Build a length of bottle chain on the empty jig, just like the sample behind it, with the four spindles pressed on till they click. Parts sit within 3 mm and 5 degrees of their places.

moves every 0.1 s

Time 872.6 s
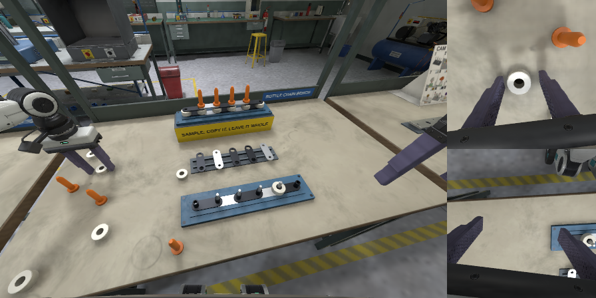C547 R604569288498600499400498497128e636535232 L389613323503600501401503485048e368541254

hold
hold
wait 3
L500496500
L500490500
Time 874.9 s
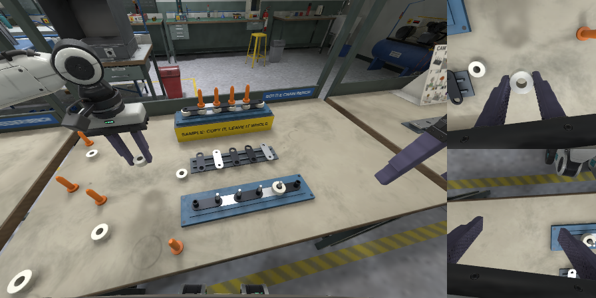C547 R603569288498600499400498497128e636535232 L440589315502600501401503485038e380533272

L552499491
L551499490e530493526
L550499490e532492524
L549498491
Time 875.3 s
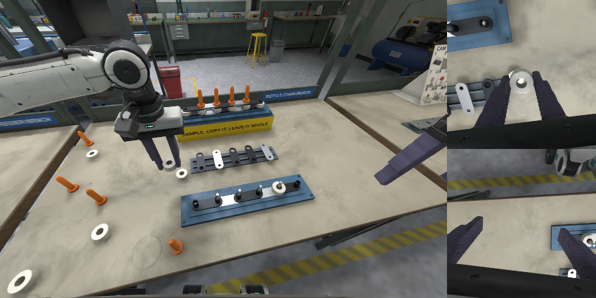C547 R604569288498600499400498497128e636535232 L463589310502600501401503485038e393530284

L547497491
L548496491
L549497491
L550498492
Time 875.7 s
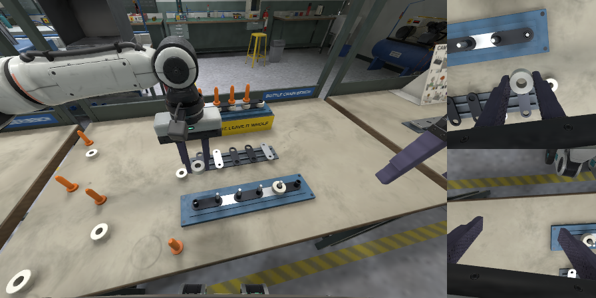C547 R603568288498600499400498497128e636534233 L484587306502600501401502485038e411528293

L551499492e545493513
L550499492
L549498493
L547499493
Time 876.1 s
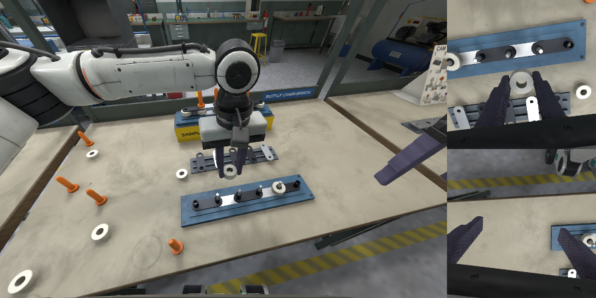C547 R604569288498600499400498498128e636535232 L506587303502600501401502485038e431527297

L545501493
L541504493
L531508494
L520512496
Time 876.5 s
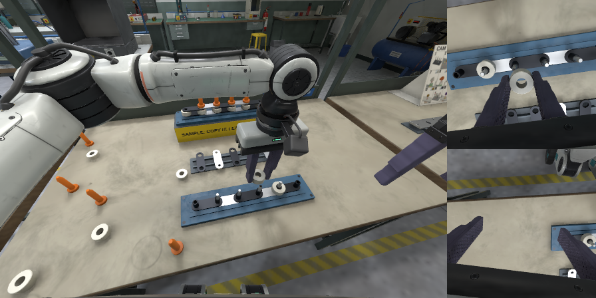C547 R603569288498600499400498497128e635535232 L524589300502600501401502485038e448528297

L510514498
L503514500
L500513500500500500500e500503500
L499511499
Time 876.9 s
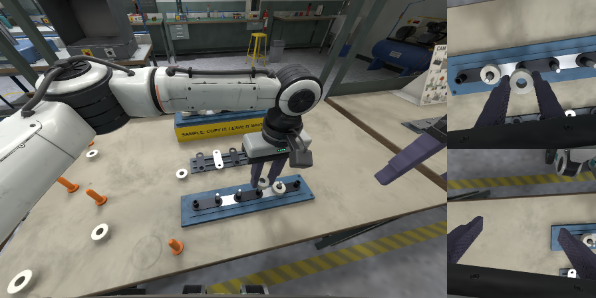C547 R604569288498600499400498497128e636535232 L526595299503600501401503485038e451530297

L499509498
L499508498
L500507499
L500505500
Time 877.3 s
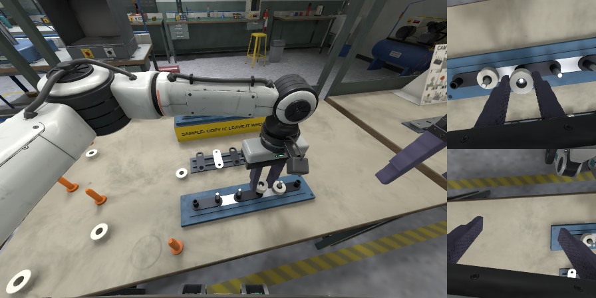C547 R603568288498600499400498497128e636534233 L526598299503600501401503485038e450531297

L500504500
L500503500
hold
hold
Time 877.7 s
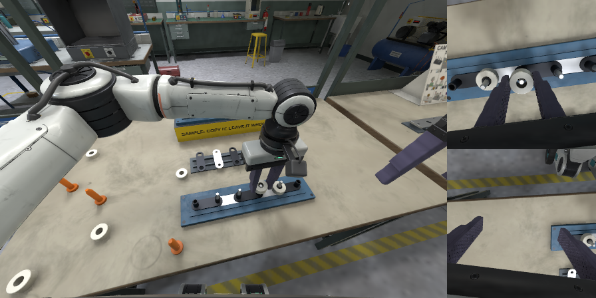C547 R603568288498600499400498497128e636534233 L526599299503600501401503485038e450532297

hold
L500501499
L500502499
L500504499
L500505499
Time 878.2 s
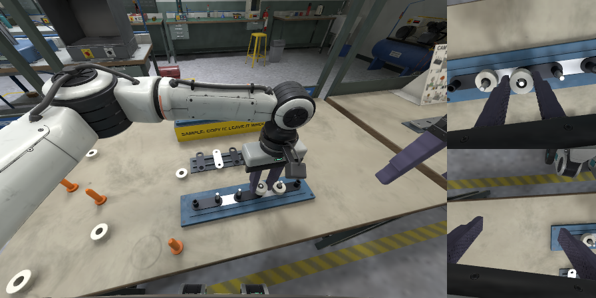C547 R604568288498600499400498497128e636535233 L526600298503600501401503485038e450532297

L500504499
L500503500
L500502500
hold
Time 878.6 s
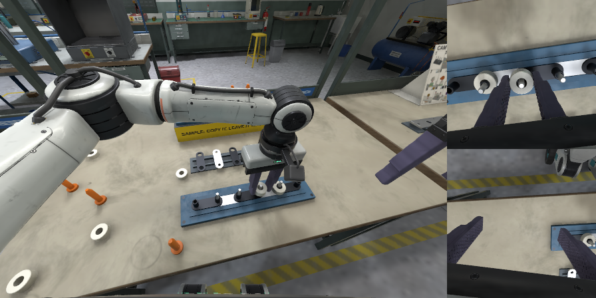C547 R604568288498600499400498497128e636535233 L526602298503600501401503485038e450533298

hold
L500502500
L500504500
L500505500
L500506499
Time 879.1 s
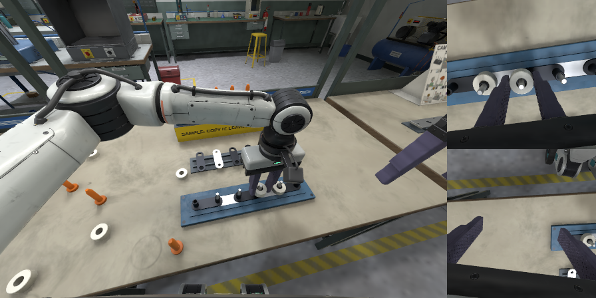C547 R604568288498600499400498497128e636535233 L526603298503600501401503485038e450534298

L501506499
L501506500
L500506500
L500504500
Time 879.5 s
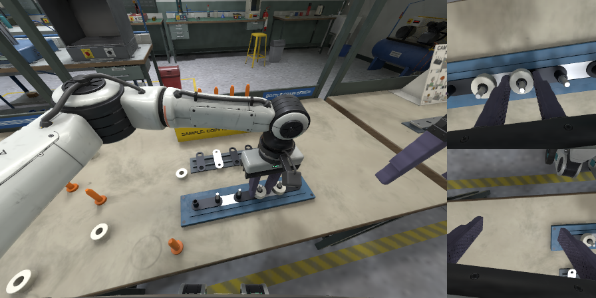C547 R604568288498600499400498497128e636535233 L526606298503600501401503485038e451535298

L500502500
hold
hold
L500502500500500500514
L500502500500500500513
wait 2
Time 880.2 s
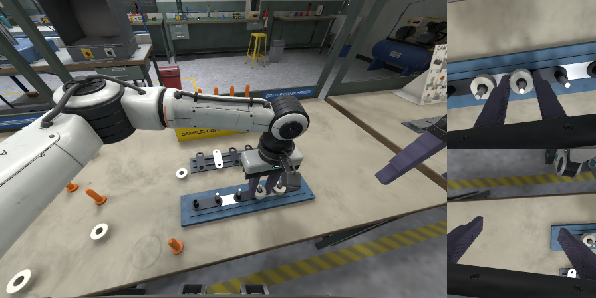C547 R604568288498600499400498497128e636535233 L526606298503600501401503485050e451536298

hold
hold
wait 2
L500496500
L499490500
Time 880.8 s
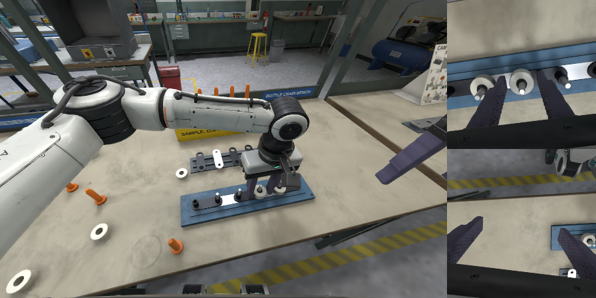C547 R604568288498600499400498497128e636535233 L526606298503600501401503485051e451536298

L500483500
L500476500
L498471501
L493470503e493482499
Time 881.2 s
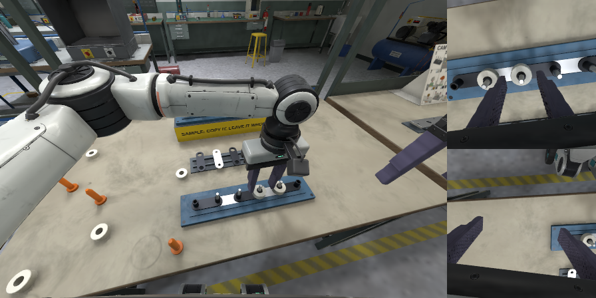C547 R603568288498600499400498497128e635534233 L526596298503600501401503485051e450531297

L484476505e485485500
L475485506500500500504e476491501
L464493509
L456498512
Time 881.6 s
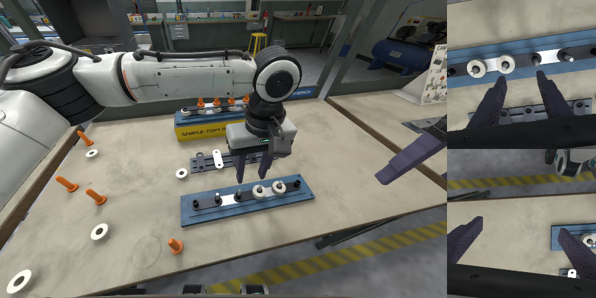C547 R603569288498600499400498497128e635535232 L515588301503600502401503485051e439527298

L453501513
L452501512
L453501513
L453503514e460501490
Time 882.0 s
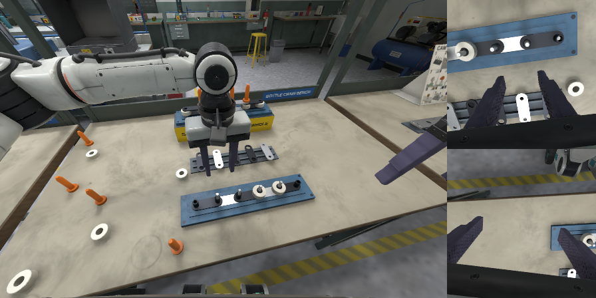C547 R604569288498600499400498497128e636535232 L494589307504600501401504485055e419529296

L451504514
L450504514
L451504514
L453502515
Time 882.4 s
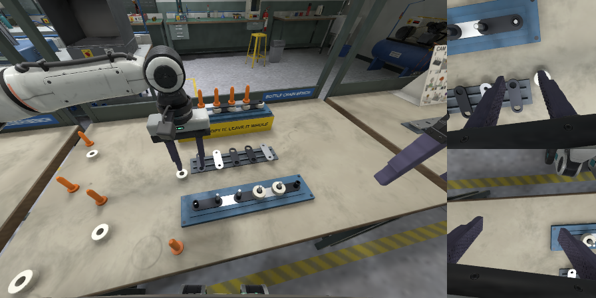C547 R604569288498600499400498497128e636535232 L473591313504600501401504485055e401531289

L453501515
L453501515
L451502514e475501480
L450503513e476501479
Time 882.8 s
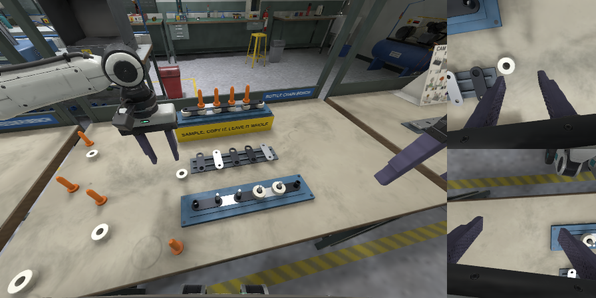C547 R604569288498600499400498497128e636535232 L451591319503600501401503485055e388532280

L451502513e478504480
L452502513500500501505e482503482
L452502513e485501483
L452500514
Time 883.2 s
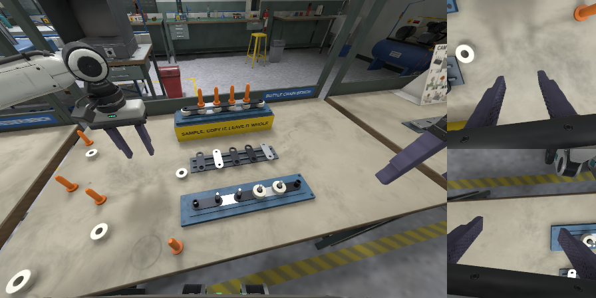C547 R604568288498600499400498497128e636534233 L430592325503600501401503485055e379533271

L451500513
L451501511
L450502511
L450503512
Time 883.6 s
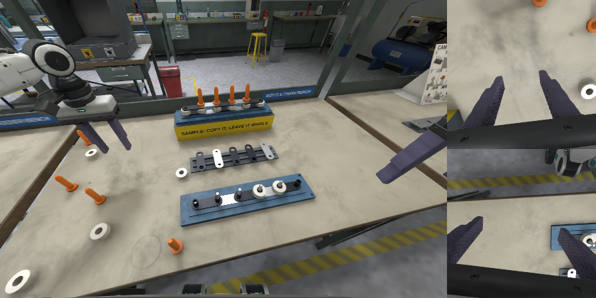C547 R603568288498600499400498497128e635534233 L408592331503600501401503485060e375534265

L451504512e496499494
L451503512
L453501514
L455502514
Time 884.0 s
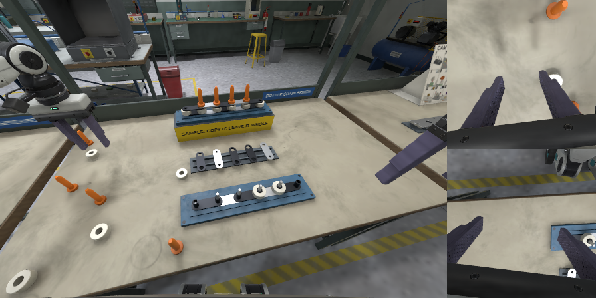C547 R604568288498600499400498497128e636534233 L386593336503600501401503485060e374535265

L461505513
L467509511
L478514507
L488518504
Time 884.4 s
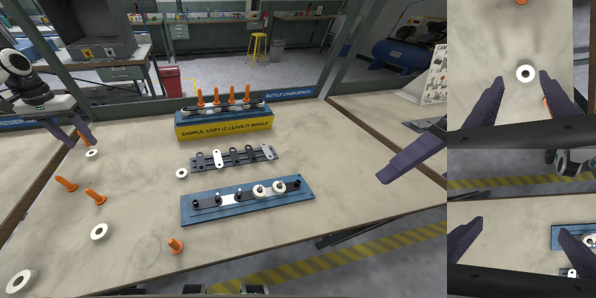C547 R604568288498600499400498497128e636534233 L372597340503600500401503485060e377537268

L496523503
L500525502
L501523501e500505500
L500519500
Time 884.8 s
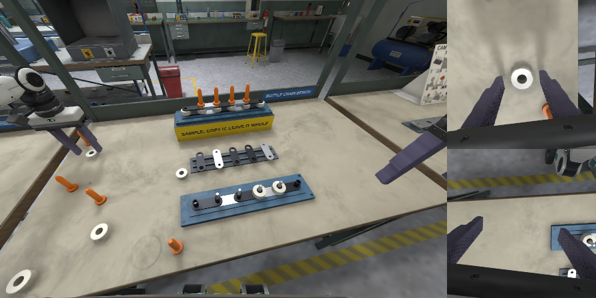C547 R603569288498600499400498497128e636535232 L371608341503600501401503485060e377541269

L500514500
L500509500
L500503500
hold
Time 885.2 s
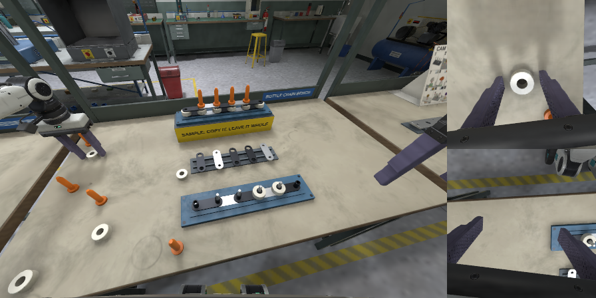C547 R604569288498600499400498497128e636535232 L371613341503600501401503485060e377542269

hold
hold
L500500500500500500468
hold
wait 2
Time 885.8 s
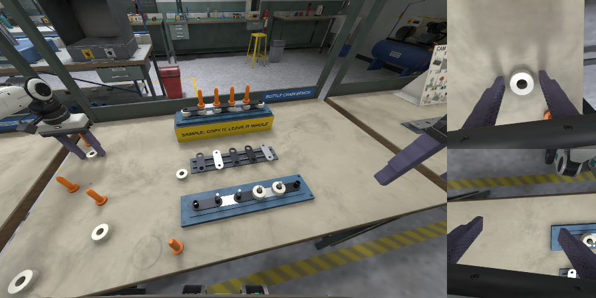C547 R604569288498600499400498497128e636535232 L371613341502600501401503485048e377542268

hold
hold
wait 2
L500496500
L500491500
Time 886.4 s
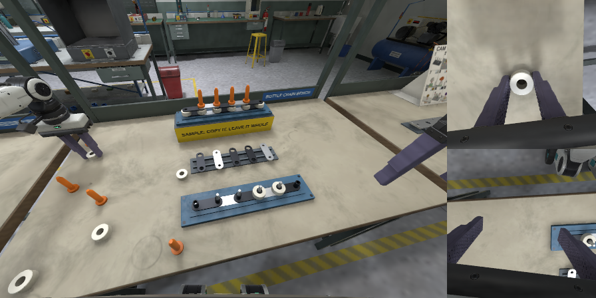C547 R604569288498600499400498497128e636535232 L371612341502600501401503485038e377542268

L500482501
L500474501
L503469499
L507469497
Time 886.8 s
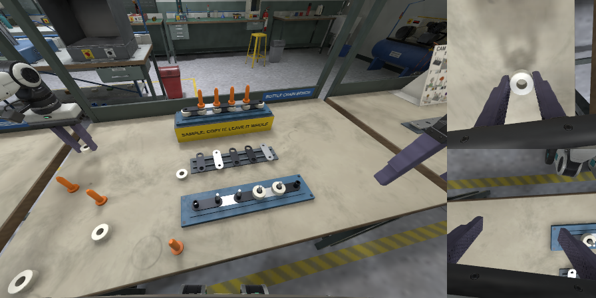C547 R604569288498600499400498497128e636535232 L371602341503600501401503485038e377539268

L515474495
L526482492
L537491487e494494491
L545497483
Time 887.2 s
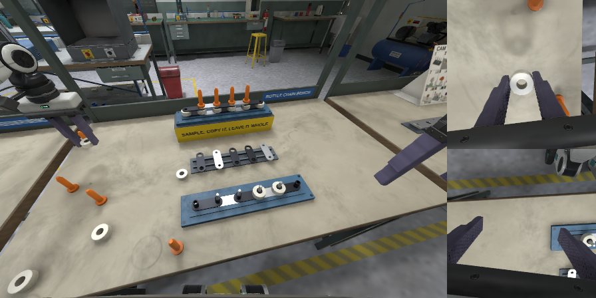C547 R604569288498600499400498497128e636535232 L382593337502600502401502485038e374535265

L548498481
L549498482
L549498483
L549497483
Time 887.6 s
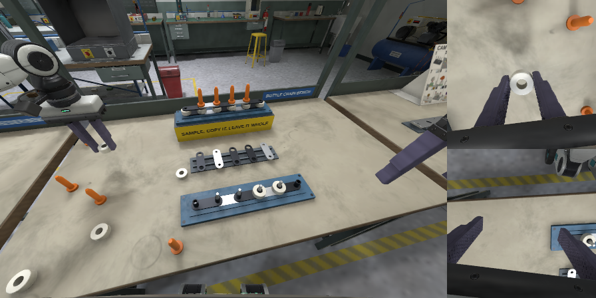C547 R603568288498600499400498497128e636534233 L403591330502600502401502485038e373535263

L549497483e505496507
L549498484e507495510
L549498485e510495513
L547498486
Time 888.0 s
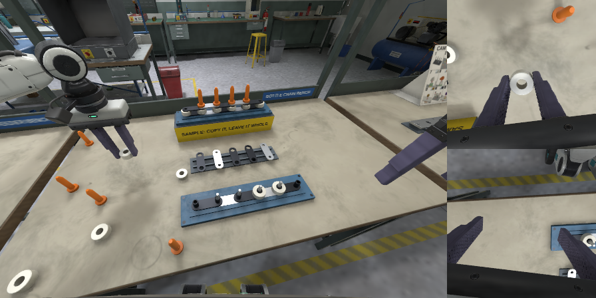C547 R604568288498600499400498497128e636535233 L425591322502600501401502485038e376533267

L546498487
L546498487
L547499485
L548498484
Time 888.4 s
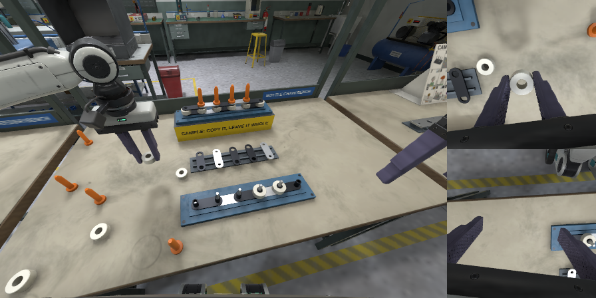C547 R604568288498600499400498497128e635534233 L445589316502600501401502485038e384531276

L548497484
L548496484e526493521
L549497484e530492521
L549499484e534494521
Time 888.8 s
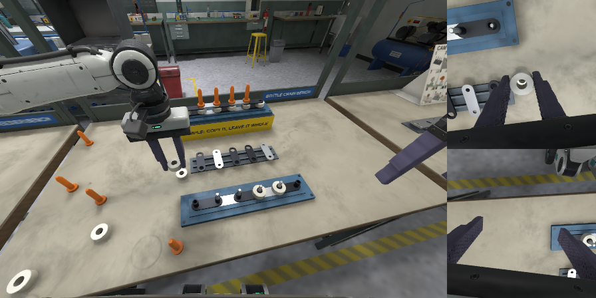C547 R604568288498600499400498497128e636535233 L467588309502600501401502485038e396529285

L548500485e535496519
L547498486e537495517
L548499485e540496516
L549499485500500499500e542496514
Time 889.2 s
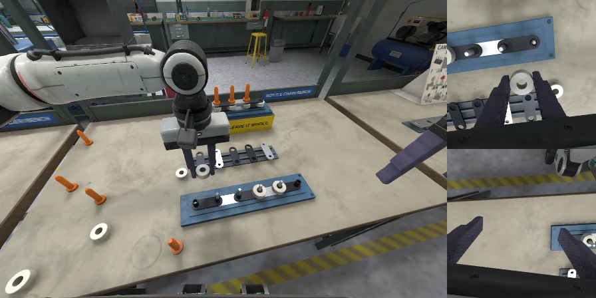C547 R603568288498600499400498497128e636534233 L488588302502600501401502485038e414527293

L546499485
L541500485
L534503488
L527507491
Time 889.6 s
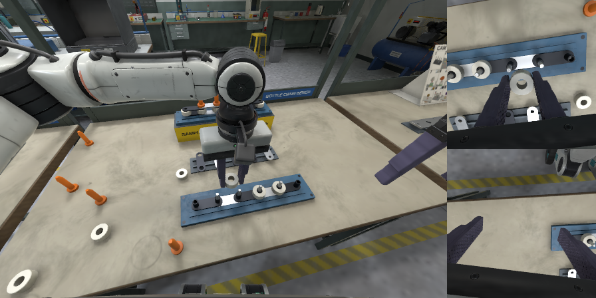C547 R603569288498600499400498498128e635535232 L506589296502600501401502485038e431526297

L516512495
L506514498
L501513500
L500511500
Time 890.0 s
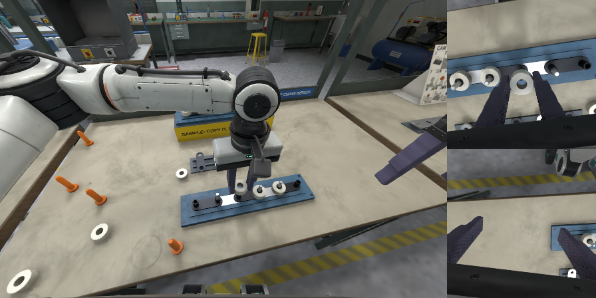C547 R604569288498600499400498497128e636535232 L511594295503600501401503485038e435529298

L500510500
L500510500
L501508500
L501506500
